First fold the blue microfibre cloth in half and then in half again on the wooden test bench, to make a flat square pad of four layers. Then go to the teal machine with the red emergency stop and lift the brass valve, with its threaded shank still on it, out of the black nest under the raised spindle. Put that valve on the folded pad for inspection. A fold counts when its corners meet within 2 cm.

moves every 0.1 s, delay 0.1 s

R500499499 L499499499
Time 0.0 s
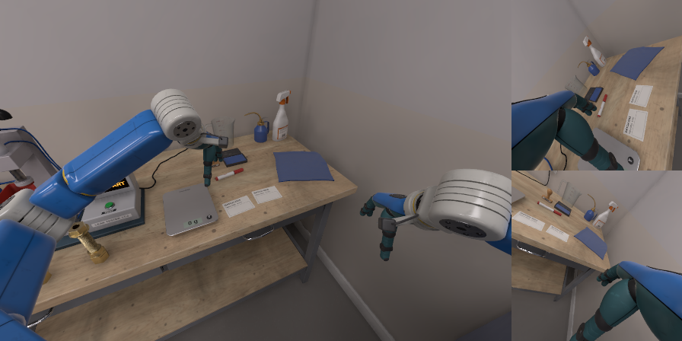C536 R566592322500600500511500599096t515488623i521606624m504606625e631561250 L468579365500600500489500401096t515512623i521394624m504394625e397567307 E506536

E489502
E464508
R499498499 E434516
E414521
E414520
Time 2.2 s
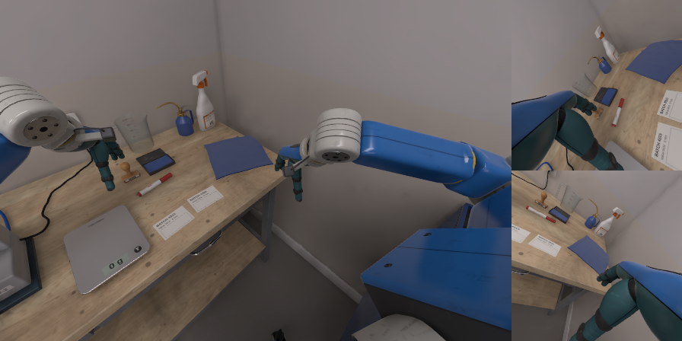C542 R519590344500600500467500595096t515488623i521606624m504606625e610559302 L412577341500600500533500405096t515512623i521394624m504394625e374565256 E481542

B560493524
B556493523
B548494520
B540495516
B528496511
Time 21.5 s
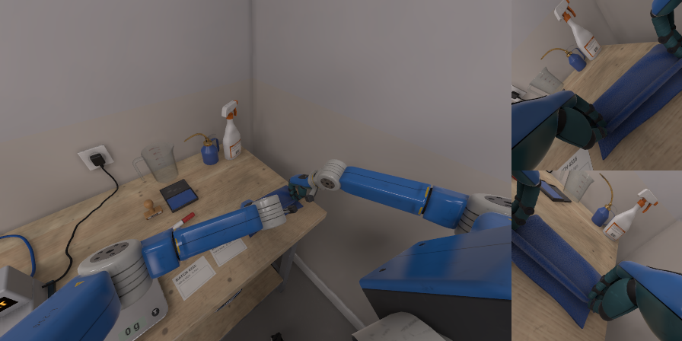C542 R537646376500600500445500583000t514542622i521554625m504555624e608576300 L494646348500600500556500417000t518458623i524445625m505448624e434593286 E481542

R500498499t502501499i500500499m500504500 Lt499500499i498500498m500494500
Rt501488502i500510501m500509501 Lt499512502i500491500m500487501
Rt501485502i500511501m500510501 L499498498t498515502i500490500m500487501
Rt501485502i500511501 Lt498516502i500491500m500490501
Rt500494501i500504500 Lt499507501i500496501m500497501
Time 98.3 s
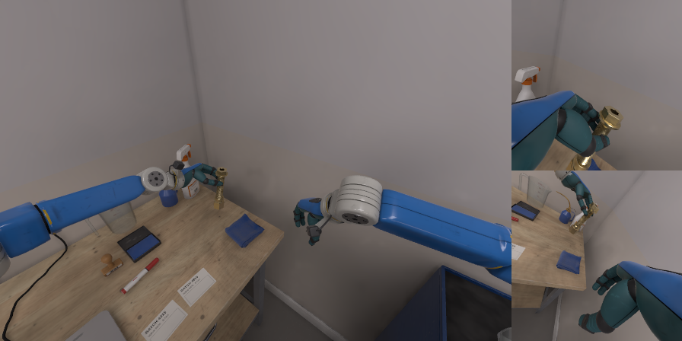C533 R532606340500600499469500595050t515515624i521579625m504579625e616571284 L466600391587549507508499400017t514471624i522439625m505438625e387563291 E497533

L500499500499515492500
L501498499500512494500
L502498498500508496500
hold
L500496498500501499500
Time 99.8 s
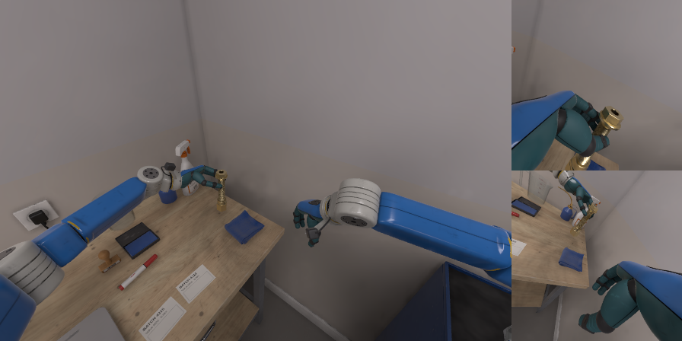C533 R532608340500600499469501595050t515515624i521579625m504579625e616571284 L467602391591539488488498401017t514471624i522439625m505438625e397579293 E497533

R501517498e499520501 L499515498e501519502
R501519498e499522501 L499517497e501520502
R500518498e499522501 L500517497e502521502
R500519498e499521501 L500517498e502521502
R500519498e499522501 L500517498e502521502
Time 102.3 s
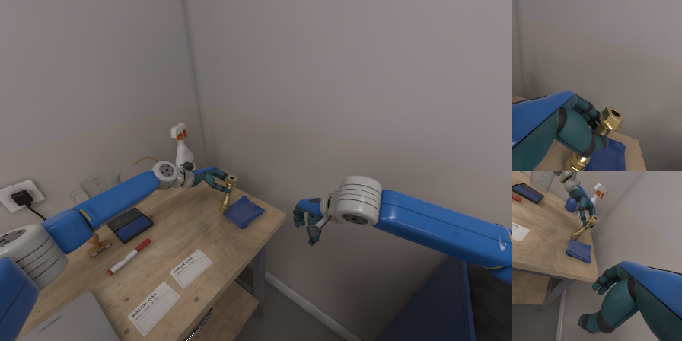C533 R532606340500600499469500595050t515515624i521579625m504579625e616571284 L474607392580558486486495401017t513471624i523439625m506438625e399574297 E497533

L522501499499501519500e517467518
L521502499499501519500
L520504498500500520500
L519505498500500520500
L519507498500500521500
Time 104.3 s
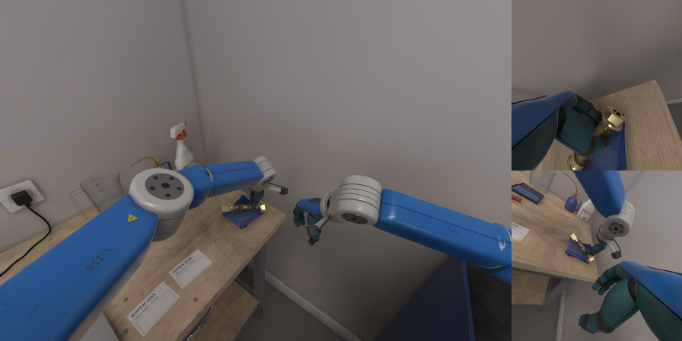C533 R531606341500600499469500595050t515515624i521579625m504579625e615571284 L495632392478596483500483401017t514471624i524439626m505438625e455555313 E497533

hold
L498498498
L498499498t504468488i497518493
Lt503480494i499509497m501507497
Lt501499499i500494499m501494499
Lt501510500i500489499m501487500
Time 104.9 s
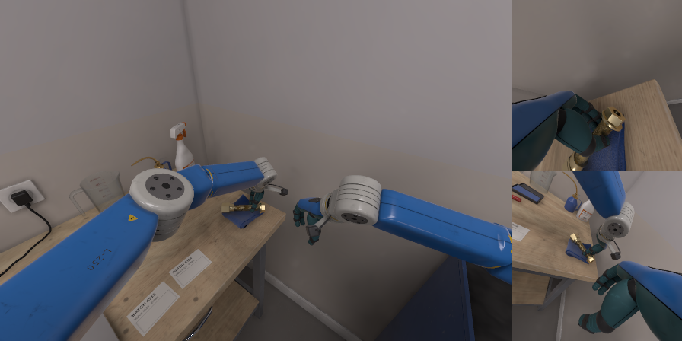C533 R531606341500600499469500595050t515515624i521579625m504579625e615571284 L495632392477596484500484401018t514471624i523439626m505438625e455555313 E497533

Lt500512500i500486499m500487500
Lt500512500i500488500
Lt500505500i500495500m500497500
Lt500501500
hold
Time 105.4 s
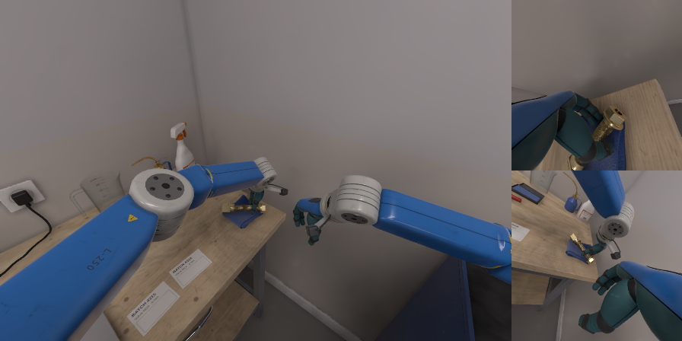C533 R531606341500600499469500595050t515515624i521579625m504579625e615571284 L495632392477596484500484401044t515483624i524424625m506424625e455555313 E497533

hold
hold
hold
hold
hold
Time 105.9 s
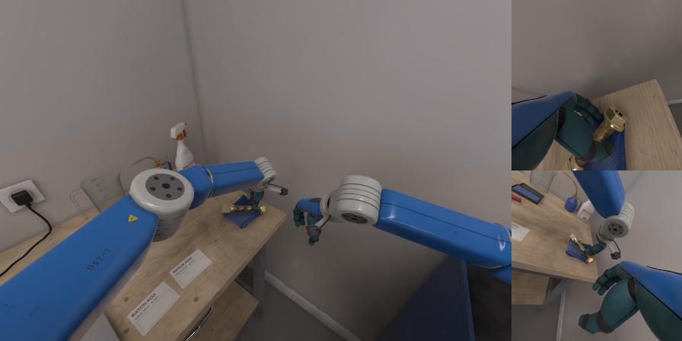C533 R532606341500600499469500595050t515515624i521579625m504579625e615571284 L495632392477596484500484401043t515482624i523424625m506424625e456555313 E497533

hold
hold
hold
hold
L498498498
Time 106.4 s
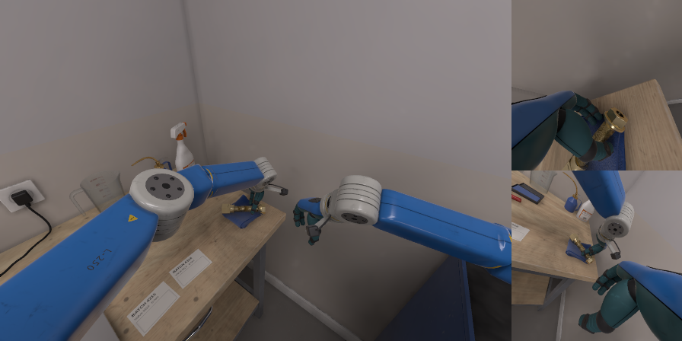C533 R532606341500600499469500595050t515515624i521579625m504579625e615571284 L495632392477596484500483401043t515482624i523424625m506424625e456556313 E497533

hold
hold
L498499499
hold
hold
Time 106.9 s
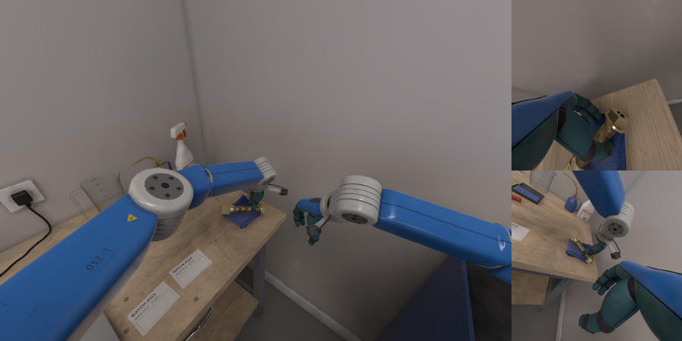C533 R532606341500600499469500595050t515515624i521579625m504579625e615571284 L495632392477596484500484401043t515482624i523424625m506424625e455555313 E497533

L499498498
hold
hold
hold
hold
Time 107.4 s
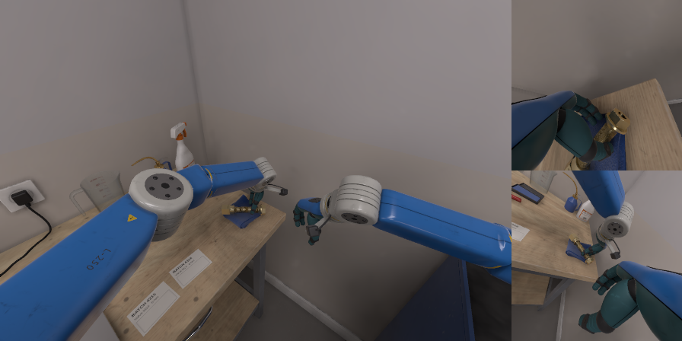C533 R532606341500600499469500595050t515515624i521579625m504579625e615571284 L495632392477596484500483401043t515482624i523424625m506424625e455555313 E497533

hold
hold
hold
L499495498t500501500i500498500m500499500
L499490498
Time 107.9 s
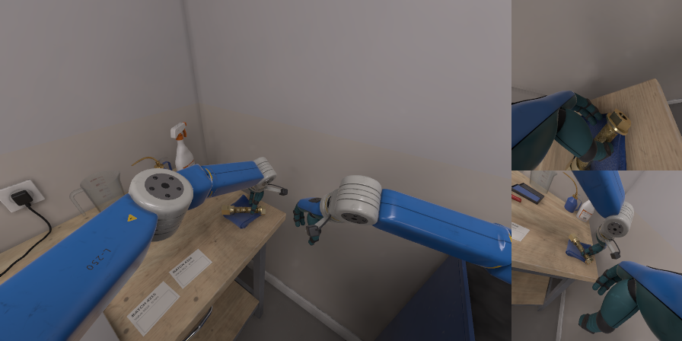C533 R532606341500600499469500595050t515515624i521579625m504579625e615571284 L495632392477596484500483401043t515482624i523424625m506424625e455555313 E497533

L499482497
L498476496t500501500
L496471495
L493470492e486476501
L487469486
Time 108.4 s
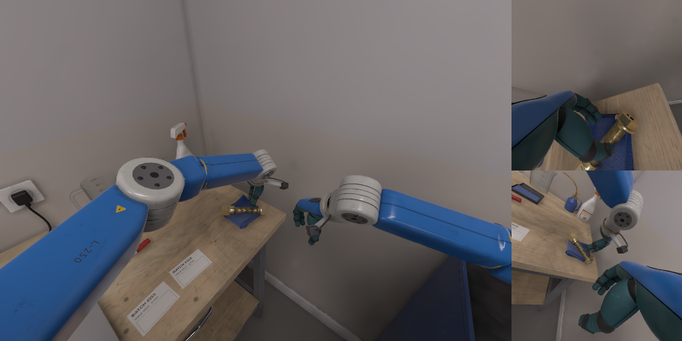C533 R531606341500600499469500595050t515515624i521579625m504579625e615571284 L494624391477596484500484401046t515483624i523422625m506423625e451549314 E497533

L481469479
L476469474
L474469472
L473469471
L473469472e466472488
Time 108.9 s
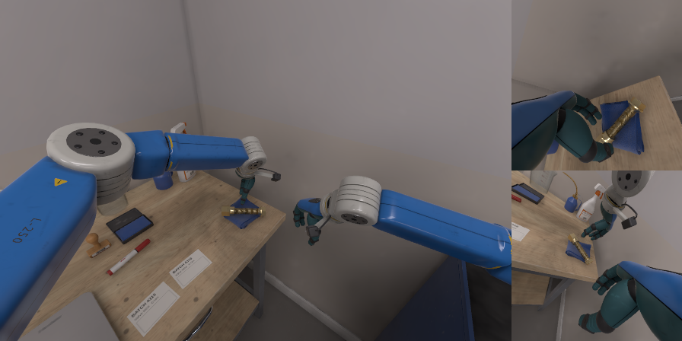C533 R532606341500600499469500595050t515515624i521579625m504579625e615571284 L486610382477596485500484401046t515483624i523422625m506423625e435534312 E497533

L474470473e468473486
L476472474
L481478479
L487485486
L493492493
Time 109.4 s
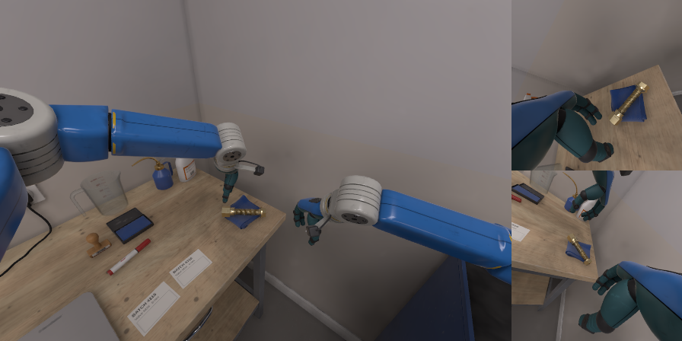C533 R532606341500600500469500595050t515515624i521579625m504579625e616571284 L474597370478596485500484401046t515483624i523422625m506423625e419521306 E497533

hold
hold
hold
hold
hold
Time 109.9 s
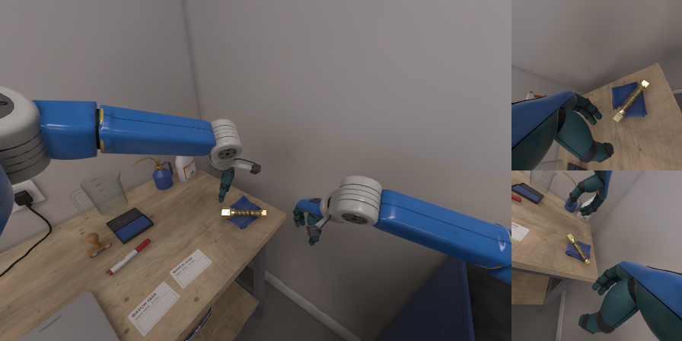C533 R532606341500600499469500595050t515515624i521579625m504579625e616571284 L473595368477596484500484401046t515483624i523422625m506423625e417520305 E497533

hold
hold
hold
hold
hold
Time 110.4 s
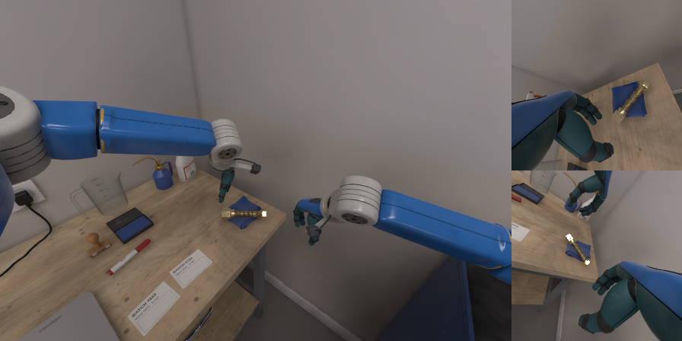C533 R532606341500600499469500595050t515515624i521579625m504579625e616571284 L473595368477596484500483401046t515483624i523422625m506423625e417520305 E497533

hold
hold
hold
hold
hold
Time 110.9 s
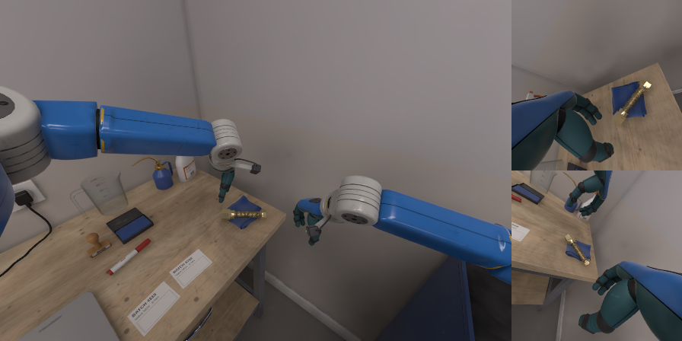C533 R532606341500600499469500595050t515515624i521579625m504579625e616571284 L473595368477596484500483401046t515483624i523422625m506423625e417520305 E497533

hold
hold
hold
hold
hold
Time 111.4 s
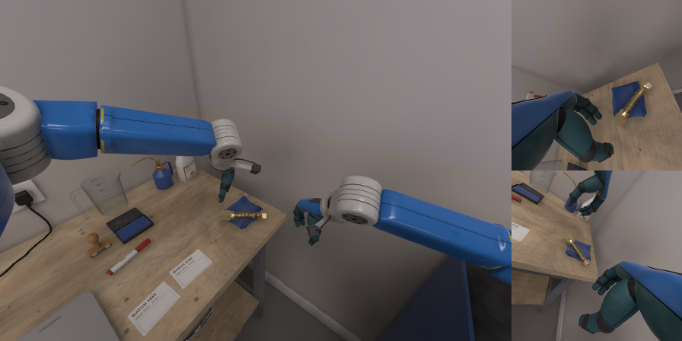C533 R532606341500600499469500595050t515515624i521579625m504579625e616571284 L473595368477596484500483401046t515483624i523422625m506423625e417520305 E497533

hold
hold
hold
hold
hold
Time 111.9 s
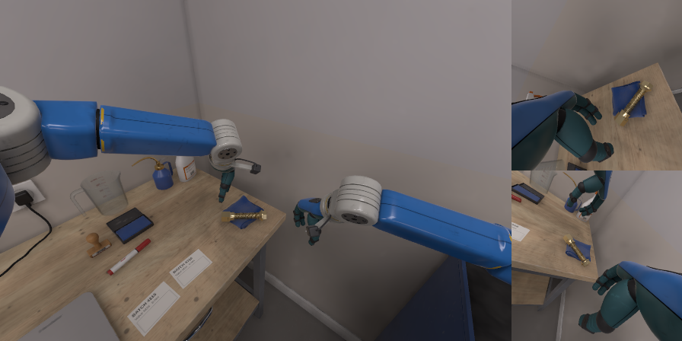C533 R532606341500600499469500595050t515515624i521579625m504579625e616571284 L473595368477596484500483401046t515483624i523422625m506423625e417520305 E497533

hold
hold
hold
hold
hold
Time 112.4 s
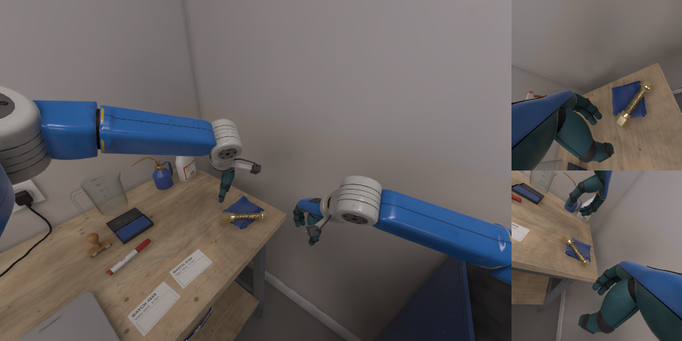C533 R532606341500600499469500595050t515515624i521579625m504579625e616571284 L473595368477596484500483401046t515483624i523422625m506423625e417520305 E497533

hold
hold
hold
hold
hold
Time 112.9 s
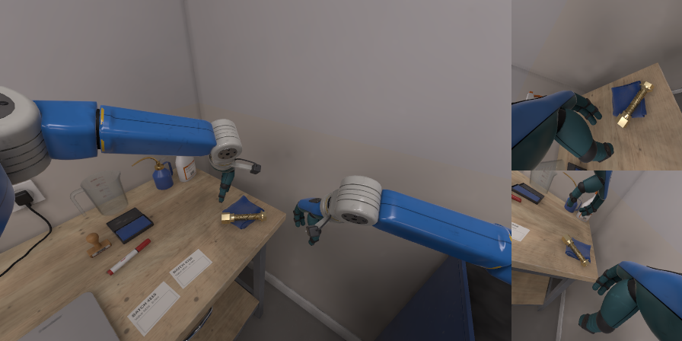C533 R532606341500600499469500595050t515515624i521579625m504579625e616571284 L473595368477596484500483401046t515483624i523422625m506423625e417520305 E497533

hold
hold
hold
hold
hold
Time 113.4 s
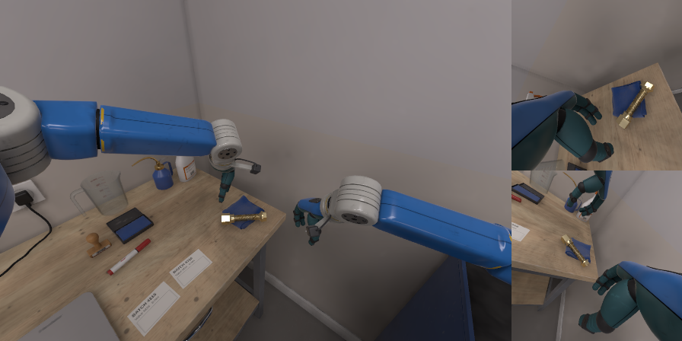C533 R532606341500600499469500595050t515515624i521579625m504579625e616571284 L473595368477596484500483401046t515483624i523422625m506423625e417520305 E497533

hold
hold
hold
hold
hold
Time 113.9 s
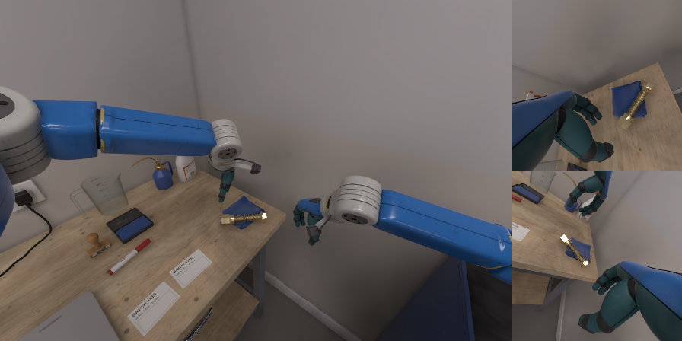C533 R532606341500600499469500595050t515515624i521579625m504579625e616571284 L473595368477596484500483401046t515483624i523422625m506423625e417520305 E497533

hold
hold
hold
hold
hold
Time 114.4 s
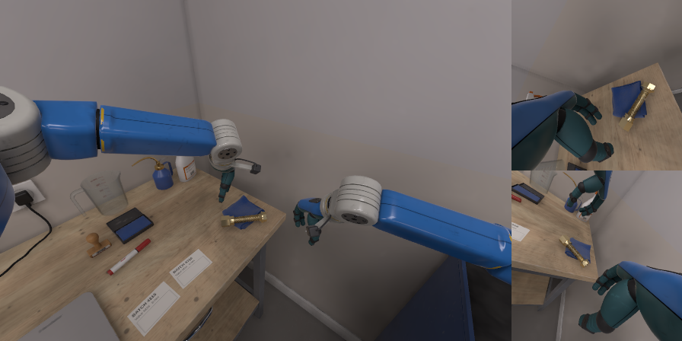C533 R532606341500600499469500595050t515515624i521579625m504579625e616571284 L473595368477596484500483401046t515483624i523422625m506423625e417520305 E497533

hold
hold
hold
hold
hold
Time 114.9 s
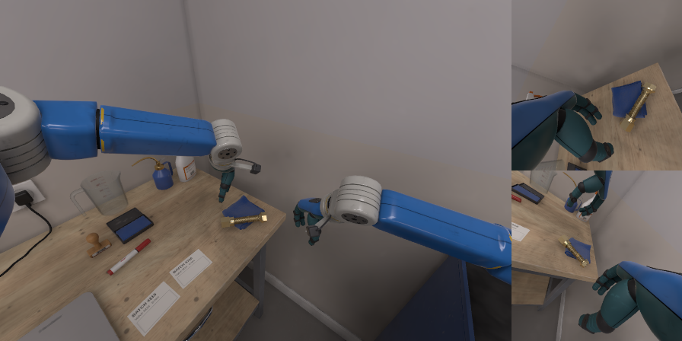C533 R532606341500600499469500595050t515515624i521579625m504579625e616571284 L473595368477596484500483401046t515483624i523422625m506423625e417520305 E497533

hold
hold
hold
hold
hold
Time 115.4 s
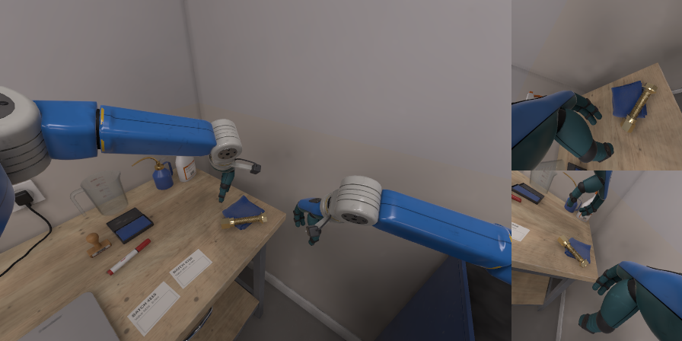C533 R532606341500600499469500595050t515515624i521579625m504579625e616571284 L473595368477596484500483401046t515483624i523422625m506423625e417520305 E497533

hold
hold
hold
hold
hold
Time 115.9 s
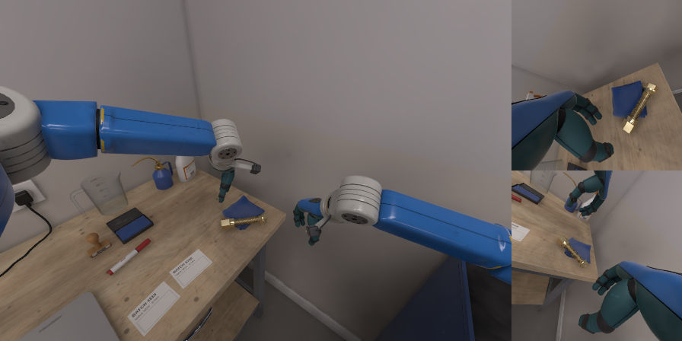C533 R532606341500600499469500595050t515515624i521579625m504579625e616571284 L473595368477596484500483401046t515483624i523422625m506423625e417520305 E497533

hold
hold
hold
hold
hold
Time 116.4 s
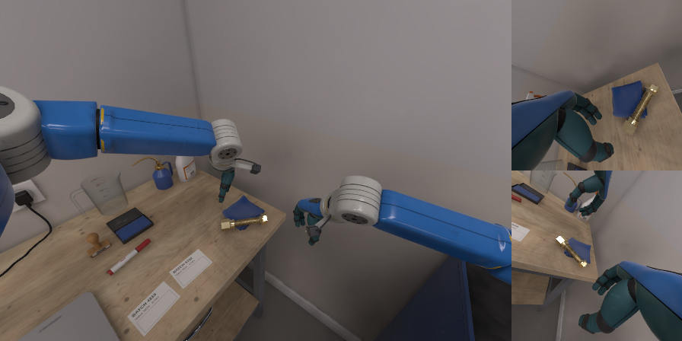C533 R532606341500600499469500595050t515515624i521579625m504579625e616571284 L473595368477596484500483401046t515483624i523422625m506423625e417520305 E497533

hold
hold
hold
hold
hold
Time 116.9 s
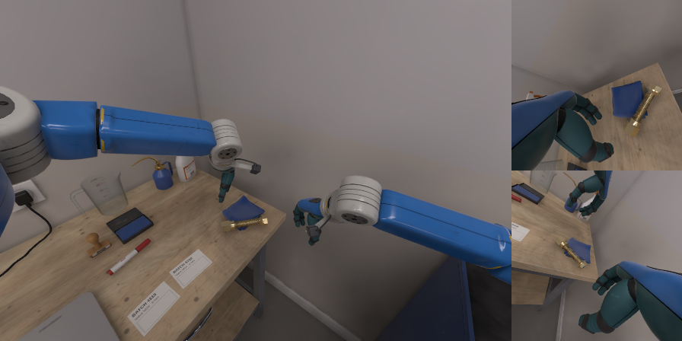C533 R532606341500600499469500595050t515515624i521579625m504579625e616571284 L473595368477596484500483401046t515483624i523422625m506423625e417520305 E497533

hold
hold
hold
hold
hold
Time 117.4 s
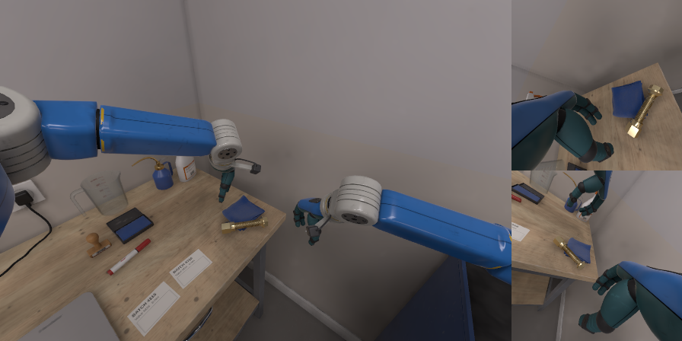C533 R532606341500600499469500595050t515515624i521579625m504579625e616571284 L473595368477596484500483401046t515483624i523422625m506423625e417520305 E497533

hold
hold
hold
hold
hold
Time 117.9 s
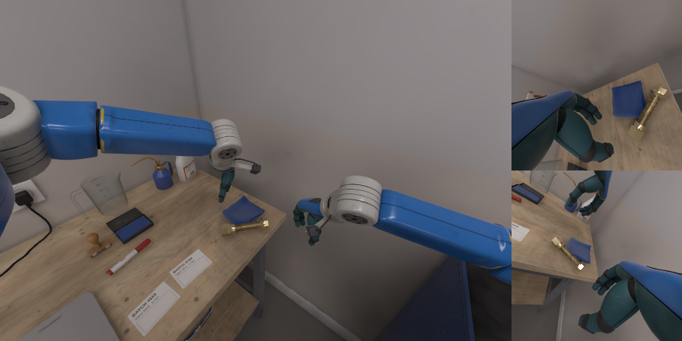C533 R532606341500600499469500595050t515515624i521579625m504579625e616571284 L473595368477596484500483401046t515483624i523422625m506423625e417520305 E497533

hold
hold
hold
hold
L502504498502499498500t500496500i500504500m500504500
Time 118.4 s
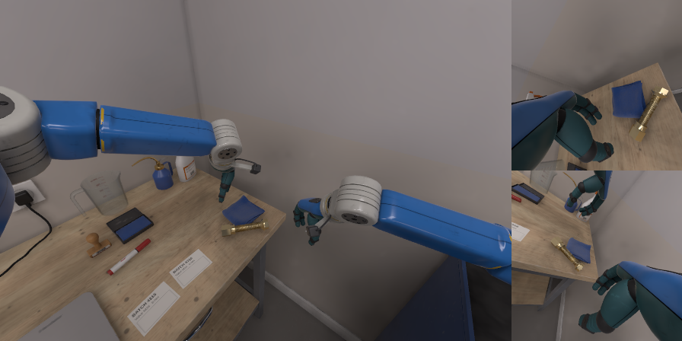C533 R532606341500600499469500595050t515515624i521579625m504579625e616571284 L473595368477596484500483401046t515483624i523422625m506423625e417520305 E497533

L504511497506498497500
L508521496510496495500
L511528495514495494500t500497500i500500501m500501500
L513534494515494493500t501490498i500503500m500504499e503516506
L514535494516494492500t500498500i500501500m500501500e505520508
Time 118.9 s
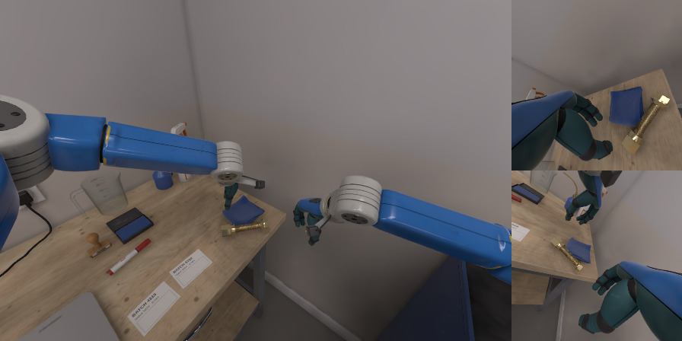C533 R532606341500600499469500595050t515515624i521579625m504579625e616571284 L477605368485599497505498400038t515479624i523426625m506427625e417523306 E497533

L514535494516494492500t501492499i500505499m500504499e506525509
L514535493516494492500t500505501i501500500m500498501e508530510
L512533495514495493500e509532509
L510530497512496494500i500498501e510531508
L505527500507498496500e509527506
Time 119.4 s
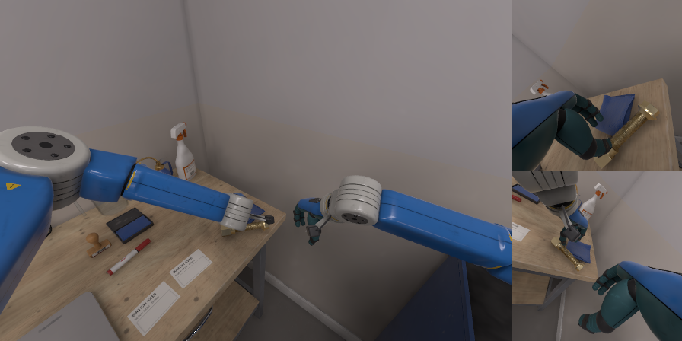C533 R532606341500600499469500595050t515515624i521579625m504579625e616571284 L484622367496598521516521404035t515478624i524428625m506428625e420536310 E497533

L501523503503499498500e507521504
L499519504e504516502
L499515503e505513502
L498512503
L498509502
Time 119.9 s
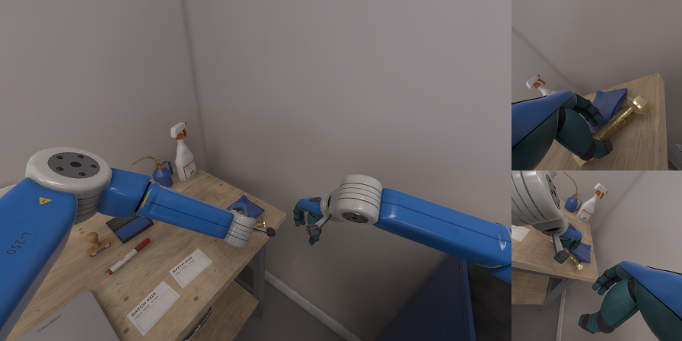C533 R532605341500600499469500595050t515515624i521579625m504579625e615571284 L485632368498597525518525405037t515479624i524427626m506427625e423545312 E497533

L498508501
L500505500
hold
hold
hold
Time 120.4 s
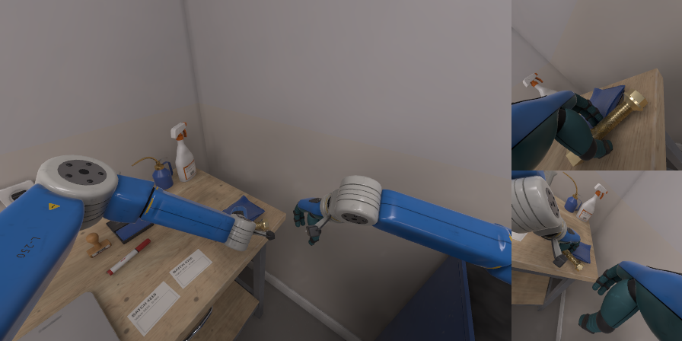C533 R532606341500600499469500595050t515515624i521579625m504579625e616571284 L485636369498597525518525405037t515479624i524427626m506427625e424548312 E497533

Lt500495500i500506500m500505500
hold
Lt500495500i500506500m500505500
Lt500496500i500507500m500505500
Lt500496500i500507500m500505500
Lt500496500i500502499m500505500
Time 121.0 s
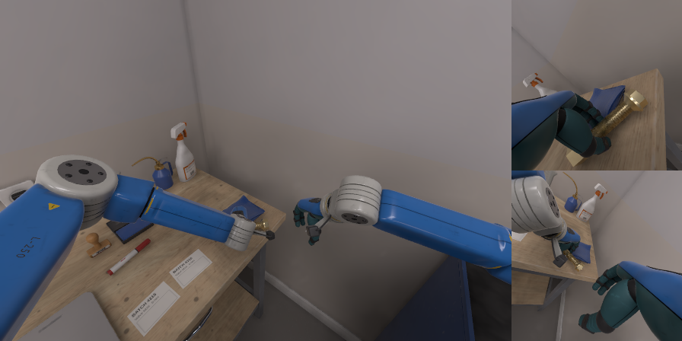C533 R532606341500600499469500595050t515515624i521579625m504579625e616571284 L485636369498597525518525405024t516473624i524434626m506433626e424548312 E497533

Lt499496500m500500499
L499499498t500495499i499507499m500503499
Lt501483495i498514497m500509496
Lt503473489i497519494m499516494
Lt503468486i497521492m499517492
hold
L499498499m499516493
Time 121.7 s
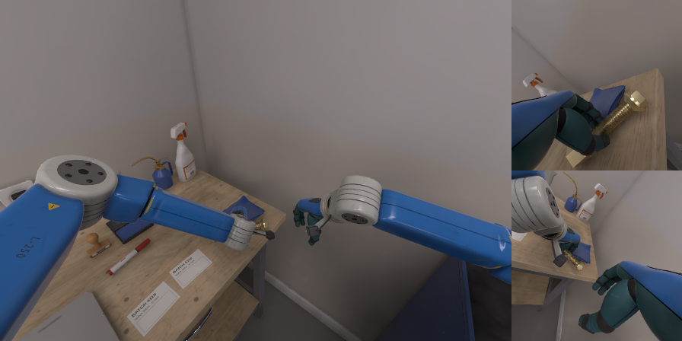C533 R532606341500600499469500595050t515515624i521579625m504579625e616571284 L485636369498597525518525405017t515469624i524437626m506437625e424548312 E497533

hold
Li496521493m499517493
hold
hold
Lt504467486i497521492m499517492
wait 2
L499497499
L499495499
L499492499
L499488499501500500500
L500482499
